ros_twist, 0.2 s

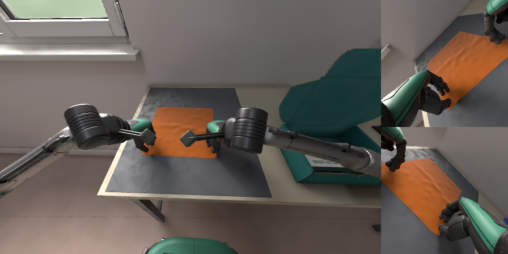R 438 -49 25, -2 0 -100, 98 19 -2, 9, tips 15 37 123, 24 61 125, 6 60 125, -10 40 65, -21 39 59. L 436 168 24, -2 0 -100, -99 16 2, 13, tips 15 -33 124, 23 -61 126, 6 -61 125, -10 -40 66, -21 -39 60. Base. Head 3 34. Camera 191 5 395, 67 5 -74, 6 -100 -1

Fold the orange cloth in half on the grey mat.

right_twist: {linear: {x: -0.062, y: -0.004, z: 0.007}, angular: {x: 0.01, y: -0.08, z: -0.25}}
right_gripper: {position: 0.012}
right_thumb: {thumb_x: 0.000, thumb_y: 0.000, thumb_z: 0.000}
right_index: {index_x: 0.000, index_y: 0.000, index_z: 0.000}
right_middle: {middle_x: 0.000, middle_y: 0.000, middle_z: 0.000}
right_ring: {ring_x: 0.000, ring_y: 0.000, ring_z: 0.000}
right_little: {little_x: 0.000, little_y: 0.000, little_z: 0.000}
left_twist: {linear: {x: -0.037, y: 0.003, z: 0.012}, angular: {x: 0.00, y: -0.09, z: 0.21}}
left_gripper: {position: 0.012}
left_thumb: {thumb_x: -0.001, thumb_y: 0.012, thumb_z: 0.003}
left_index: {index_x: 0.000, index_y: 0.000, index_z: 0.000}
left_middle: {middle_x: 0.000, middle_y: 0.000, middle_z: 0.000}
left_ring: {ring_x: 0.000, ring_y: 0.000, ring_z: 0.000}
left_little: {little_x: 0.000, little_y: 0.000, little_z: 0.000}
cmd_vel: {linear: {x: 0.000, y: 0.000}, angular: {z: 0.00}}
head: {pan: 0.00, tilt: 0.00}
